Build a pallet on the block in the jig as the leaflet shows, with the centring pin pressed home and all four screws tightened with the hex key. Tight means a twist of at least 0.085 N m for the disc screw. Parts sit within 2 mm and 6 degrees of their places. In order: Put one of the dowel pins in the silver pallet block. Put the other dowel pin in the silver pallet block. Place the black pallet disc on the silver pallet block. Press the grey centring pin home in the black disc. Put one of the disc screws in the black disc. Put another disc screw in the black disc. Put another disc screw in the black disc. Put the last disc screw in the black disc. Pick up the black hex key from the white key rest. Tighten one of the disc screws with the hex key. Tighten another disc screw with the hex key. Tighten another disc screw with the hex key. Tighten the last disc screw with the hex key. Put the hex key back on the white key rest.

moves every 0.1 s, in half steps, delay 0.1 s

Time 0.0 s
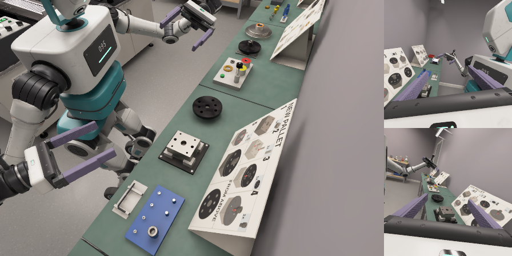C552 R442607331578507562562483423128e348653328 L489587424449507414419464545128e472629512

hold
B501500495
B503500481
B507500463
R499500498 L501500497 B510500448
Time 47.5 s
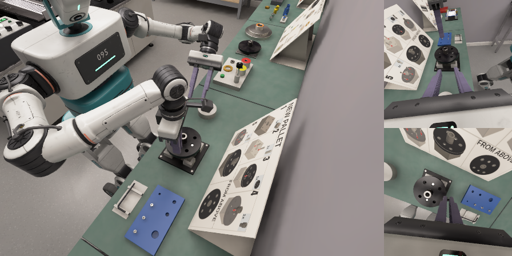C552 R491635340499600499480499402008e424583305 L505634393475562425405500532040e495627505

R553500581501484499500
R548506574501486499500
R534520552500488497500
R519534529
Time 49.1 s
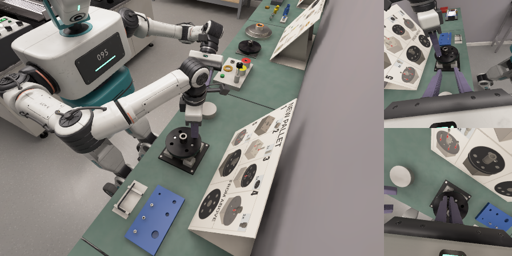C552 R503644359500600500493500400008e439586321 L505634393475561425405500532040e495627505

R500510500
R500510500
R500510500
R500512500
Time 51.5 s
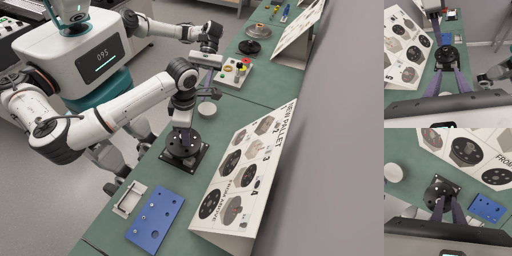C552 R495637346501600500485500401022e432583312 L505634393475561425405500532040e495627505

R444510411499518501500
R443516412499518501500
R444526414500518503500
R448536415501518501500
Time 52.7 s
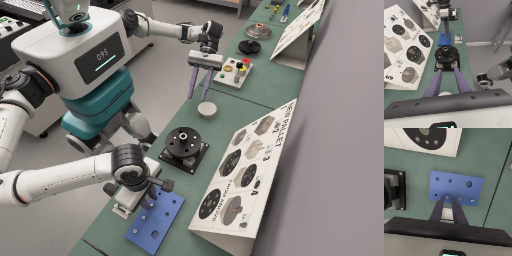C552 R468658303500600500454500411025e394594289 L505634393475561425405500532040e494627505

hold
R500502500
R500514500
R500526500500500500497
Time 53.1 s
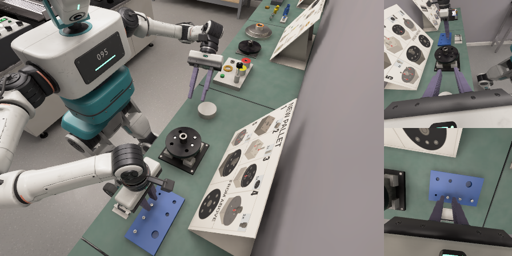C552 R468658303500600500454500411025e394594289 L505634393475561425405500532040e494626505

R500528500
R500524500
R500514500
hold
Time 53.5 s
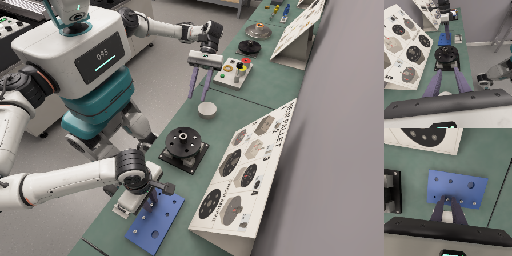C552 R468664303500600500454500411022e394597289 L505634393475561425405500532040e494626505

hold
R500500500500500500478
hold
hold
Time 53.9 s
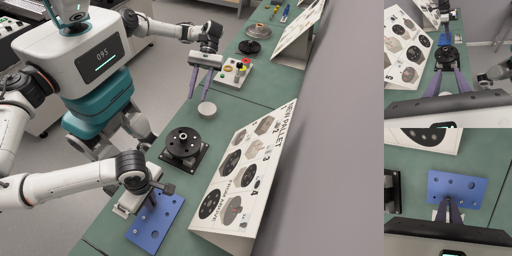C552 R468664303500600500454500411008e394597289 L505634393475561425405500532040e494626505

hold
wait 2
R501478501
R503454506
R508436521500494500500
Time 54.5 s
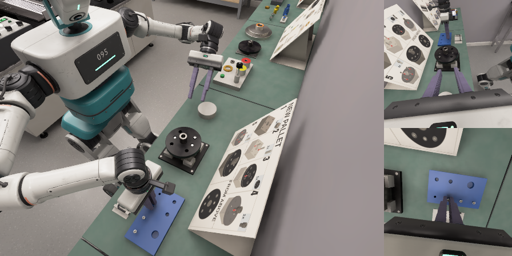C552 R468662303500600500454500411008e394596289 L505634393475562425405500532040e494626505

R512430539500488500500
R517426552500486500500
R520426558499484501500
R523434569499484501500
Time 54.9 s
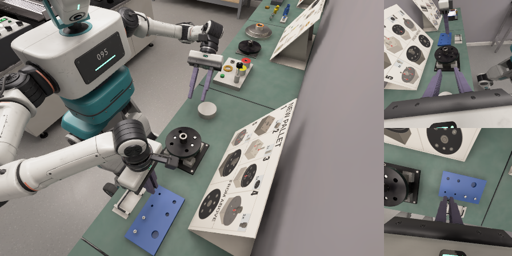C552 R471645312500600500461500408008e399591290 L505634393475561425405500532040e494626505

R527448579501484501500e550464526
R529466586501484501500e554472530
R532480591500484500500
R532492594501484499500
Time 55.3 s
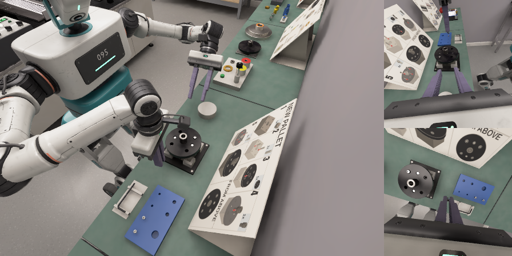C552 R476636327500600499471499404008e410584296 L505634393475562425405500532040e495627505

R532498594501484499500
R532500594501484499500
R532502594500484500500
R532502591500486500500
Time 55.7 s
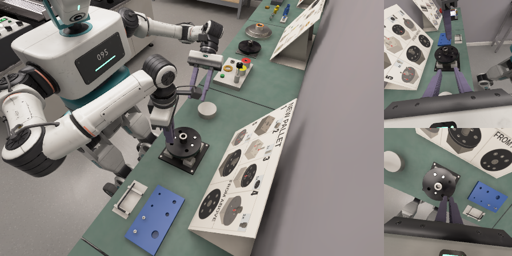C552 R484634350500600499485499401008e424582305 L505634393475562425405500532040e495627505

R529506583501488499500
R520518558501490499500
R511534532
R506540514
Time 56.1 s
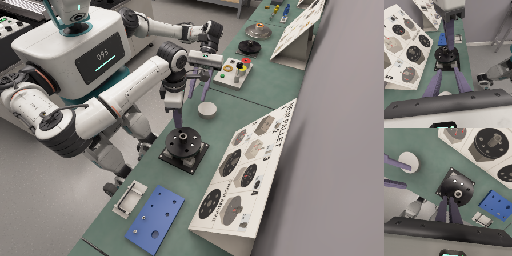C552 R489637365500600499493499400008e434582315 L505634393475562425405500532040e495627505

R502538504
R500524500
R499508499
hold
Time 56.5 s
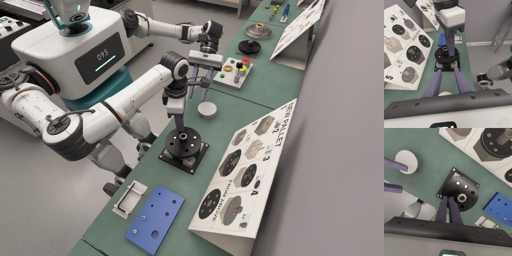C552 R490644367500600499493499400008e436586316 L505634393475561425405500532040e495627505

hold
R500500500
R500504500
R500510500
R500512500
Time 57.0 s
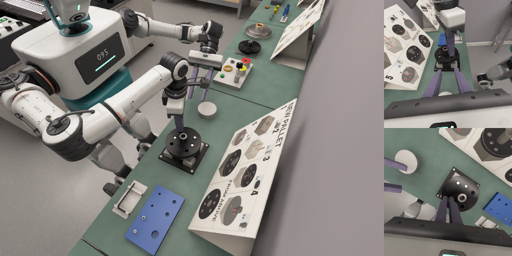C552 R490645367500600499493499400008e435586316 L505634393475561425405500532040e495627505

R500510500
R500510500
R501512499
R501512499
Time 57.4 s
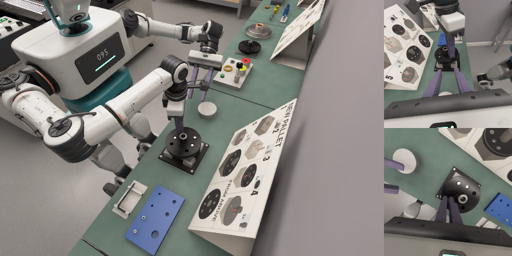C552 R490647367500600500493500400008e435587315 L505634393475561425405500532040e495627505

R500510500
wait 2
R500500500
hold
R500500500500498500514
hold
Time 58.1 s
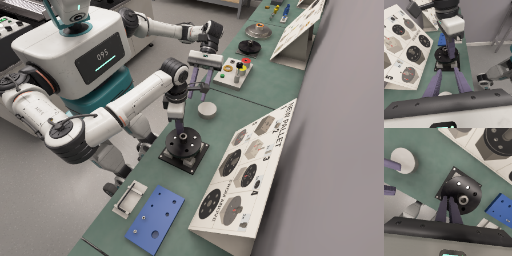C552 R490649366500600499493500400008e435588315 L505634393475561425405500532040e495627505

hold
hold
hold
hold
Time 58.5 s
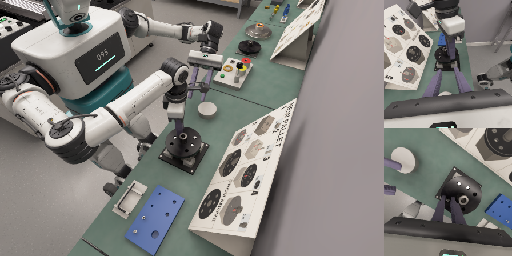C552 R490649366500600499494499400022e435588315 L505634393475561425405500532040e495627505

hold
hold
R500470500
R498440496500502500500
R489440471500506500500
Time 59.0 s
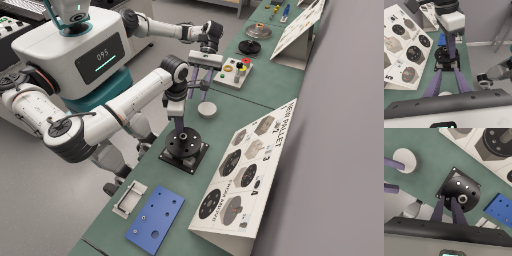C552 R490644366500600499494499400022e435587315 L505634393475561425405500532040e495627505

R477460437500510500500
R470482413501512501500
R465498406501514501500
R465508403500516500500
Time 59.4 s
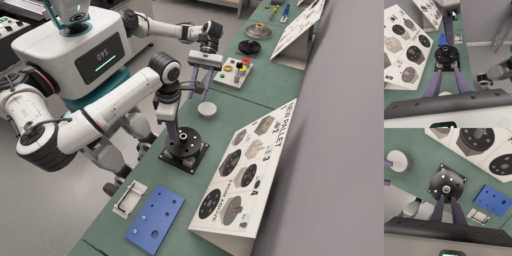C552 R485637352500600500486500401022e428583308 L505634393475561425405500532040e495627505

R464508402499516501500
R462510400499514501500
R464512402499514501503e434506462
R465518403500516500500e433508466
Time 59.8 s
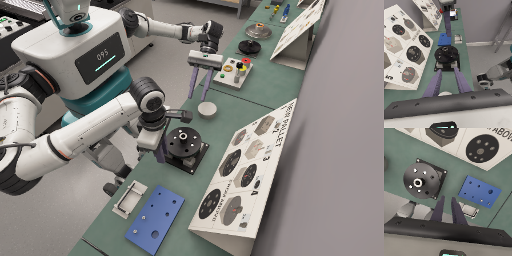C552 R476639331500600500475500403022e413586297 L505634393475561425405500532040e495627505

R467524405500516500500
R467538407499516501500
R468546412499516501500
R470552416500514500500
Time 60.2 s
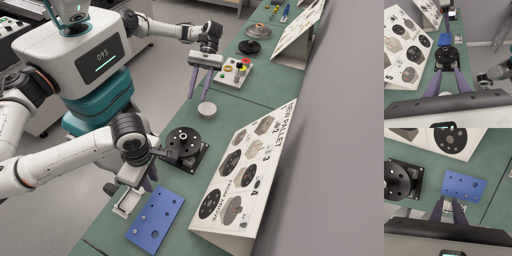C552 R470644313500600500465500406025e399589290 L505634393475561425405500532040e495627505

R473554424499514499500
R477548440497512500500
R485536458499508501500
R494518478500504500500
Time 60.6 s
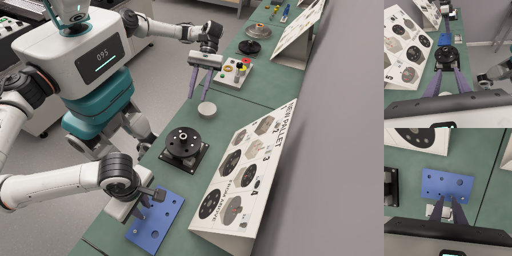C552 R464656296500600500455500411025e390594288 L505634393475561425405500532040e495627505

hold
hold
hold
hold
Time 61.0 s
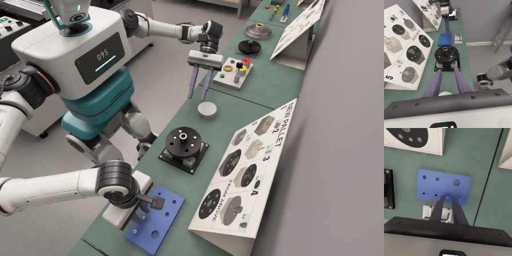C552 R463658293500600500454500411025e388595288 L505634393475561425405500532040e495627505

R500512500
R500524500500500500497
R499530499
R500526500
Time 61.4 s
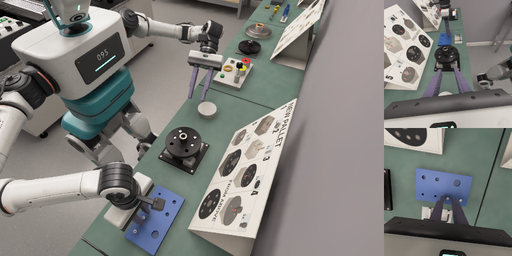C552 R463661293500600500454500411025e388596288 L505634393475561425405500532040e495627505

R499516501
hold
hold
R500500500500500500478
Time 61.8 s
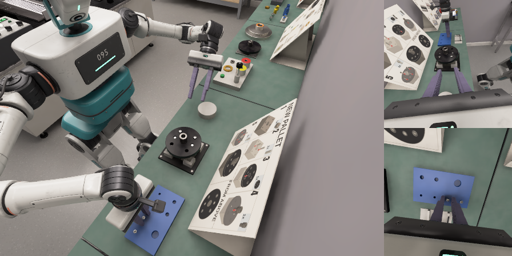C552 R463664294500600500454500411022e388597287 L505634393475561425405500532040e495627505

hold
hold
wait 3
R501476501
R504450507
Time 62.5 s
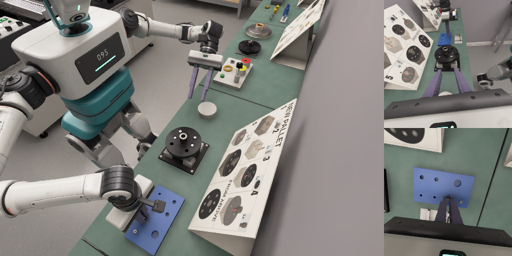C552 R463664293500600500454500411008e388597287 L505634393475561425405500532040e495627505

R516432524500492500500e523470505
R526428542500486500500
R537428557500484500500
R541434567500482500500
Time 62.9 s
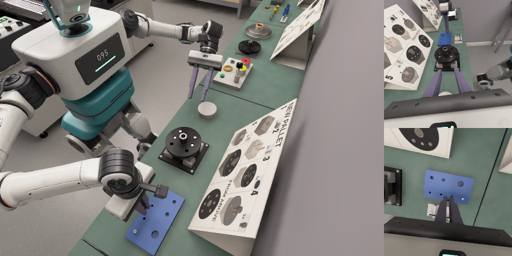C552 R466651298500600500458500409008e392592288 L505634393475562425405500532040e495627505

R547450575500480500500
R553468584500480500500
R557484588500480500500
R556496589500482500500
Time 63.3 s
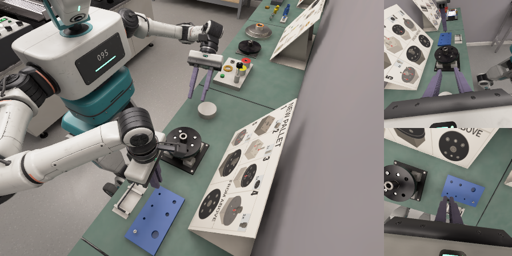C552 R476640314500600500472500404008e406587293 L505634393475562425405500532040e495627505

R556500589500482500500
R556502589501482499500
R553504584501484499500
R547506572500484500500
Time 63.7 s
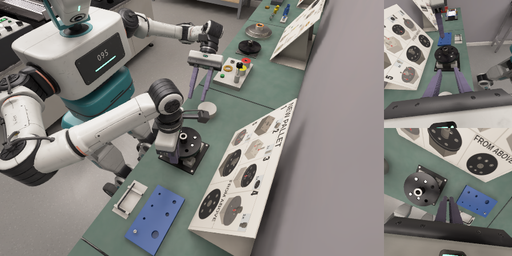C552 R487639332499600499484499401008e422586303 L505634393475562425405500532040e495627505

R532518550
R516530526501496499500
R506522508
R501508501
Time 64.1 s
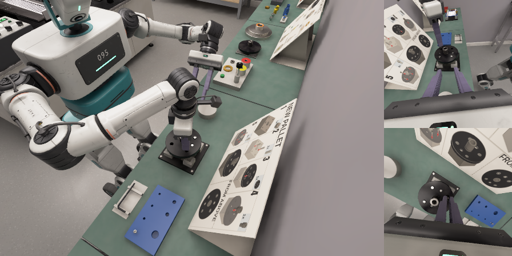C552 R496643345499600500493499400008e431587311 L505634393475562425405500532040e495627505

hold
hold
hold
R499504499
R499510499
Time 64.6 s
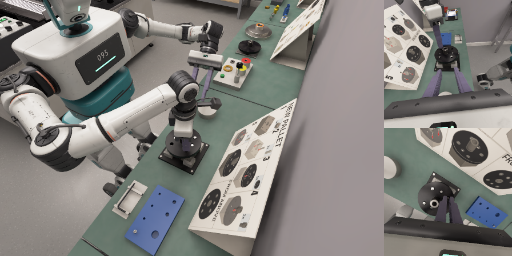C552 R496644346500600500493500400008e431587310 L505634393475561425405500532040e495627505

R500512500
R500510500
R500510500
R501510499
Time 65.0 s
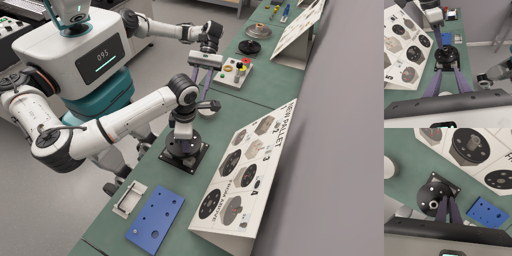C552 R496646346500600500493500400008e431589310 L505634393475561425405500532040e495627505

R501512499
R500510500
R500506500
R500502500
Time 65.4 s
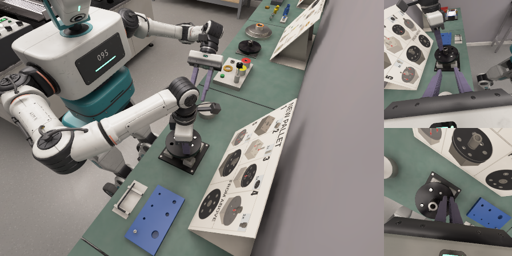C552 R496648345500600500493500400008e431590310 L505634393475561425405500532040e495627505

hold
hold
R500500500500500500514
hold
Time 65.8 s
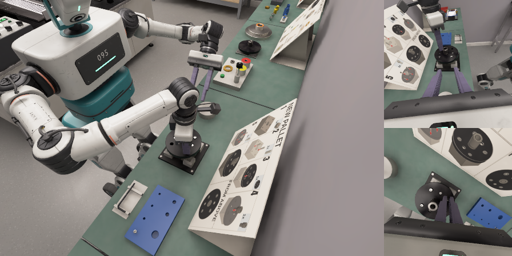C552 R496649346500600500493500400008e431590310 L505634393475561425405500532040e495627505

hold
hold
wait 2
R500470500
R497444497
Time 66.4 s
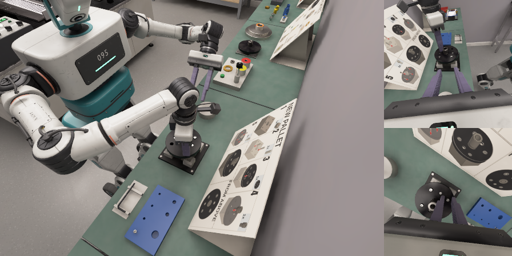C552 R496649346500600500493500400022e431590310 L505634393475561425405500532040e495627505

R484442476499504499500e480464486
R468458450500508500500
R457480429500512500500
R450498419500514500500
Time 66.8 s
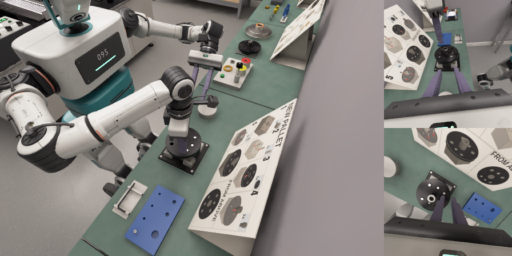C552 R493638340500600500490500400022e426584307 L505633393475561425405500532040e495627505

R448506415499516501500
R447508414500516503500
R447510414501516501500
R448512415500514500503
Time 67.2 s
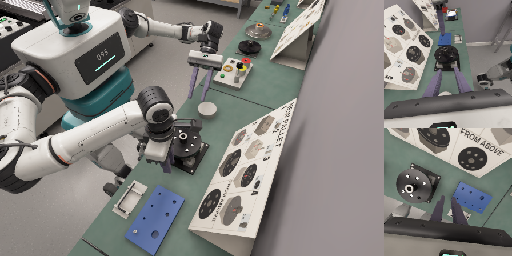C552 R483638324500600499480500402022e412585297 L505634393475561425405500532040e495627505

R448520418499514501500
R448528418499516501500
R451536421500516500500
R453546425500516500500
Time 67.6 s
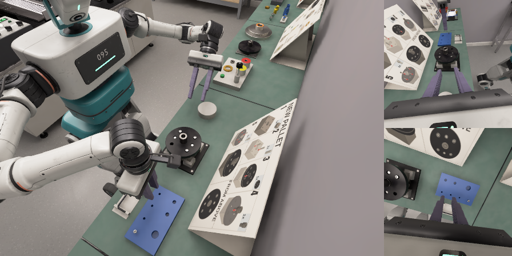C552 R472641306500600500470500405024e397589290 L505634393475561425405500532040e495627505

R457552429499516501500
R462554436499514501500
R470546450500512500500
R478534465500508500500
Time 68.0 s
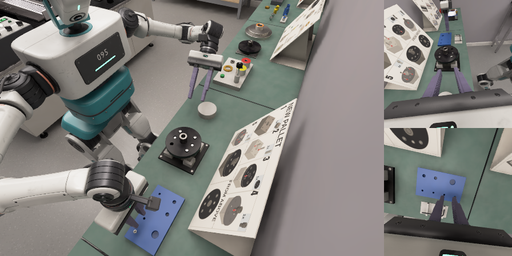C552 R461653288500600500457500410025e386594287 L505634393475561425405500532040e495627505

R488518483
R497506494
hold
hold
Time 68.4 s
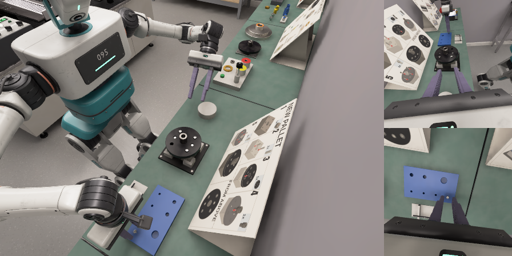C552 R458658284500600500454500411025e383595287 L505634393475561425405500532040e495627505

R500512500500502500500
R500524500500502500497
R500528500
R501524501
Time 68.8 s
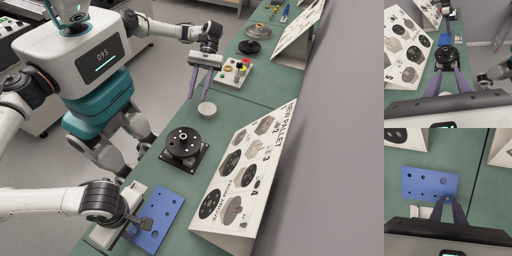C552 R458661284500600500453500412025e383596287 L505634393475561425405500532040e495627505

R501514501
hold
hold
R500500500500500500478
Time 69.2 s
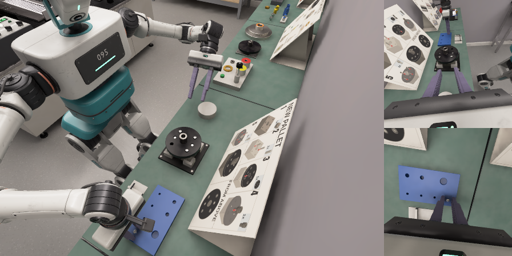C552 R458664284500600500453500412022e383597287 L505634393475561425405500532040e495627505

hold
hold
hold
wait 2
R500476500e500486500 Le500500500
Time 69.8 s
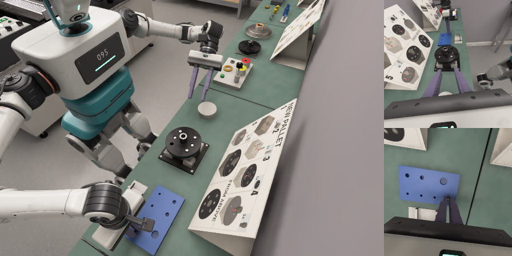C552 R458664284500600500453500412008e383597287 L505634393475561425405500532040e495627505

R502452507500498500500e503480500
R511436529500494500500e514476502
R520434552500488500500
R523432566500484500500
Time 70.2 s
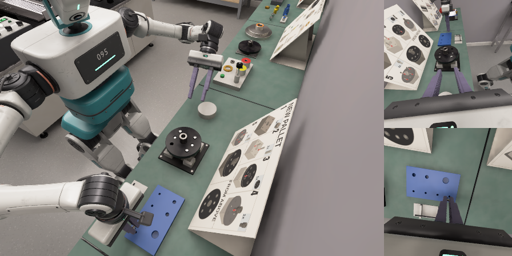C552 R459655286500600500455500411008e384594287 L505634393475562425405500532040e495627505

R527436576500484500500
R530450584501484501500
R532464591501484501500
R533480595500484500500
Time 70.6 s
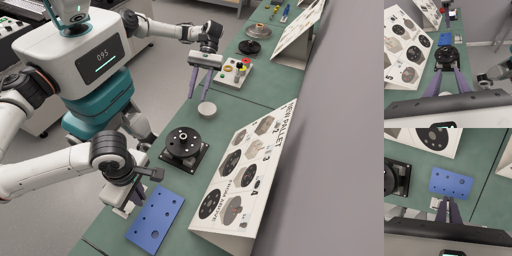C552 R465642302500600499466500406008e392589289 L505633393475561425405500532040e495627505

R535492600500484500500
R535498600501484501500
R535500600503484500500e562486528
R536500598501484499500e564488534
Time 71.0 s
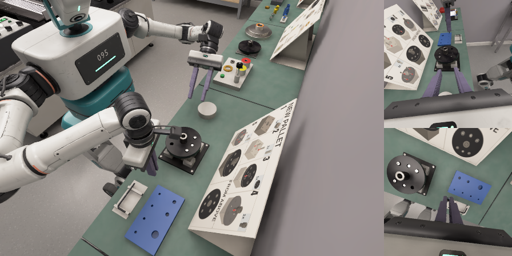C552 R472639324499600499478499402008e406587293 L505634393475562425405500532040e495627505

R535500597501484499500e567494539 L500500500
R533504593501486499500e563498541
R529508583501488499500e552494538
R520520555501492499500e537506527
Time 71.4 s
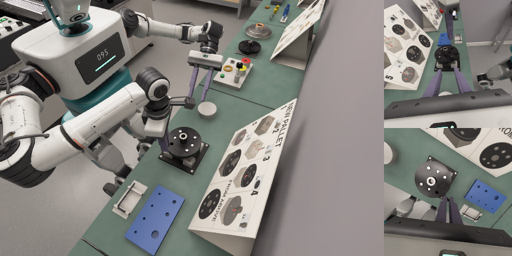C552 R480639345500600499489499401008e420585302 L505634393475562425405500532040e495627505

R511528527500496500500e519516512
R503522508e506512503
Re499502499
R500500500
